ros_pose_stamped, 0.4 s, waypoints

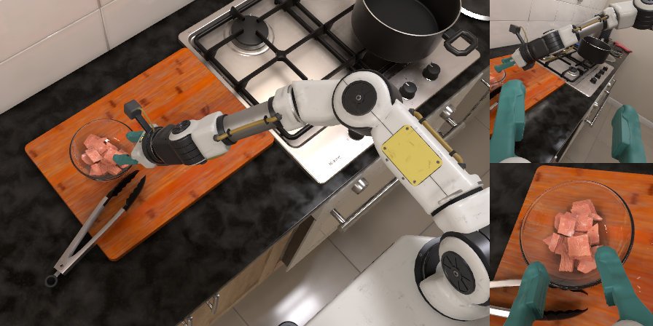R 638 26 131, 64 32 -70, 45 -89 0, 39. L 309 279 349, 45 -89 -7, -88 -46 9, 72. Camera 152 255 1138, 28 -35 -89, -65 -75 9
right_pose: {position: {x: 0.6380, y: 0.0262, z: 0.1314}, orientation: {x: -0.896, y: -0.213, z: -0.380, w: 0.088}}
right_gripper: {position: 0.0392}
left_pose: {position: {x: 0.3092, y: 0.2791, z: 0.3490}, orientation: {x: 0.640, y: -0.353, z: 0.566, w: 0.382}}
left_gripper: {position: 0.0720}

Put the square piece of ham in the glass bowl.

right_pose: {position: {x: 0.5762, y: 0.0069, z: 0.1578}, orientation: {x: -0.900, y: -0.212, z: -0.371, w: 0.089}}
right_gripper: {position: 0.0720}
left_pose: {position: {x: 0.3090, y: 0.2790, z: 0.3491}, orientation: {x: 0.640, y: -0.353, z: 0.566, w: 0.381}}
